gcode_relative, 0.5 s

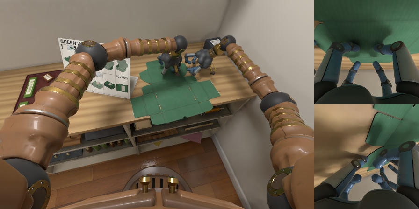R 850 -211 20, 14 59 -79, 19 77 61, 19, tips 0 -4 181, 34 0 132, 0 34 132, -34 0 132. L 852 -58 33, 42 15 -89, -82 49 -30, 66, tips 0 42 178, 42 0 178, 0 -44 179, -44 0 179. Base. Head 1 57. Camera 105 -2 704, 54 1 -84, 2 -100 0

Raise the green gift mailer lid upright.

T1 G91 G1 X-0.7 Y0.4 Z6.1 A0.0 B0.0 C0.0 S4.3
T1 M100 (thumb) 0.0 3.9 -1.9
T2 G91 G1 X0.3 Y0.0 Z-0.3 A0.0 B0.0 C0.0 S79.6
T2 M100 (thumb) 0.0 2.2 0.1
T2 M100 (index) 1.1 0.2 0.1
